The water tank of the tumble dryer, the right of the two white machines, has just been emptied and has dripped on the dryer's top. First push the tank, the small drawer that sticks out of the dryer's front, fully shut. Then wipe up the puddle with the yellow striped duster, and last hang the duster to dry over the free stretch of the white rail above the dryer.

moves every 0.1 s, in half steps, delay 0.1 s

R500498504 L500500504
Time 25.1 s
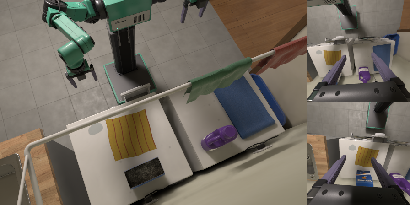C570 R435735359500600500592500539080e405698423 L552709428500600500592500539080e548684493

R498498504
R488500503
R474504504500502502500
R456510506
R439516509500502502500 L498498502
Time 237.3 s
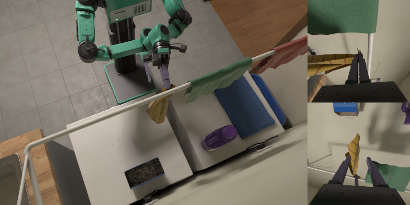C570 R514733361519500402598500519050e433739401 L520684329511497401499400503003e544728442

hold
hold
hold
hold
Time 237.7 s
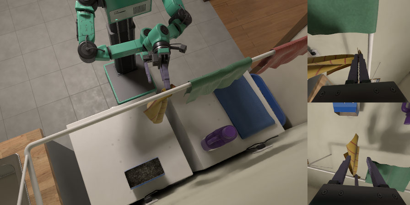C570 R514733361519500402598500519050e433739401 L520684329511497401499400503003e544728442

hold
hold
hold
hold
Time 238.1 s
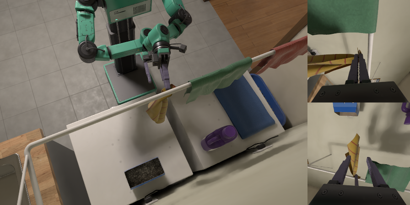C570 R514733361519500402598500519050e433739401 L520684329511497401499400503003e544728442

hold
hold
hold
hold
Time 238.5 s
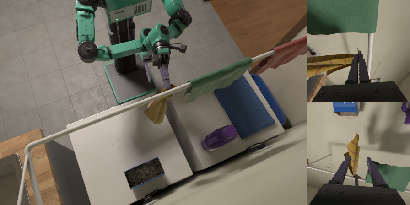C570 R514733361519500402598500519050e433739401 L520684329511497401499400503003e544728442

hold
hold
hold
hold
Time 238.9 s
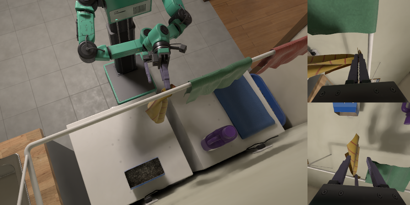C570 R514733361519500402598500519050e433739401 L520684329511497401499400503003e544728442

hold
hold
hold
hold
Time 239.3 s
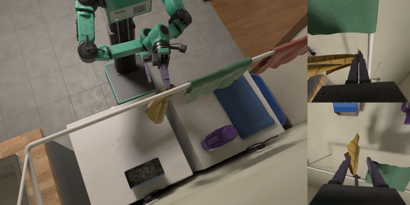C570 R514733361519500402598500519050e433739401 L520684329511497401499400503003e544728442

hold
hold
R514494479498510500488
R528492455496520498478e560486503
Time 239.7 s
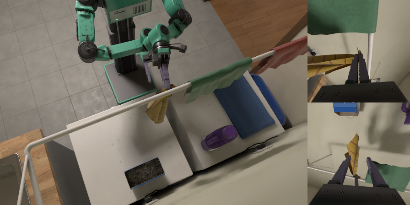C570 R515733360518500402598500518050e435739401 L520684329511497401499400503003e544728442

R536492447494522499500
R532490449496518500500
R520492454498512500500
R507492459
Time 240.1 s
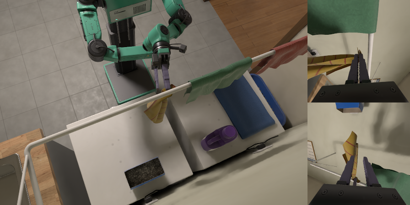C570 R522731348503497400600500503028e448736403 L521685329511497401499400503003e544728442

R497494466
R495496468500500500500
R498498472
R502498476
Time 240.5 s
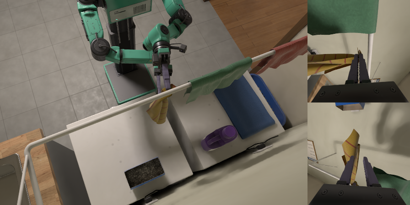C570 R522731340501497400600500501028e448736403 L520684329511497401499400503003e544728442

R502498478
R500496480
R499496490
hold
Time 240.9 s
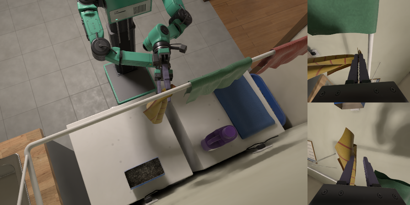C570 R522731335501497400600500501028e449735403 L521684329511497401499400503003e544728442

R498498502
R498498502
hold
hold
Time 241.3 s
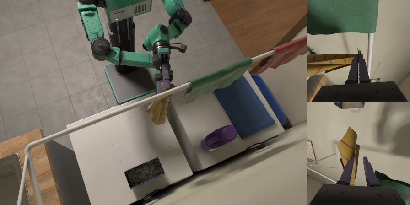C570 R522731334501497400600500501028e449735403 L520684329511497401499400503003e544728442

R498500502
hold
R496498502
hold
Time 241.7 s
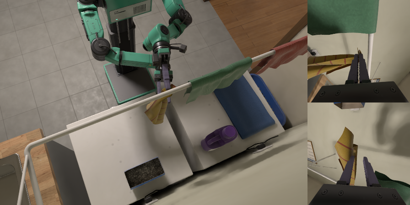C570 R522731334501497400600500501028e448735403 L520684329511497401499400503003e544728442

hold
hold
hold
hold
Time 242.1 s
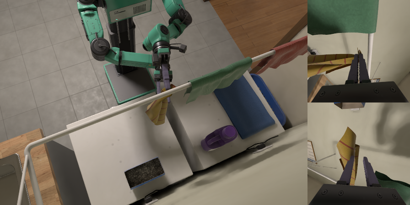C570 R522731334501497400600500501028e448735403 L520684329511497401499400503003e544728442

hold
hold
hold
hold
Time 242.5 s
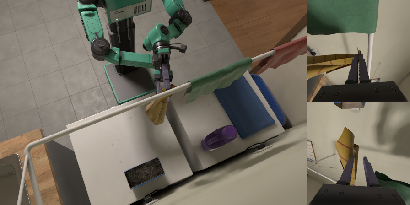C570 R522731334501497400600500501028e448735403 L520684329511497401499400503003e544728442

hold
hold
hold
hold
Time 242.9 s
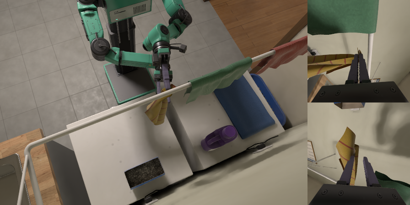C570 R522731334501497400600500501028e448735403 L520684329511497401499400503003e544728442

hold
hold
hold
hold
